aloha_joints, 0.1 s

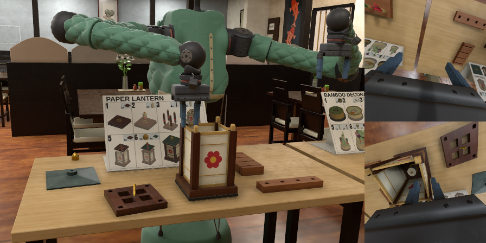R joints 97 49 -104 99 -87 80 -130, 810 -275 229, 0 0 -100, -1 -100 0, 30. L joints 64 57 -46 115 85 -115 52, 687 346 366, 0 0 -100, 0 -100 0, 110. Torso joints 698. Base. Camera 1858 -632 473, -93 30 -21, 30 95 3
[1.112, 0.987, -0.799, 2.011, 1.490, -2.011, 0.907, 1.00, 1.685, 0.856, -1.807, 1.733, -1.525, 1.404, -2.268, 0.27, 0.698, 0.000, 0.000, 0.000]

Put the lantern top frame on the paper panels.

[1.112, 0.986, -0.799, 2.010, 1.489, -2.011, 0.907, 1.00, 1.693, 0.867, -1.801, 1.689, -1.512, 1.420, -2.325, 0.32, 0.698, 0.000, 0.000, 0.000]
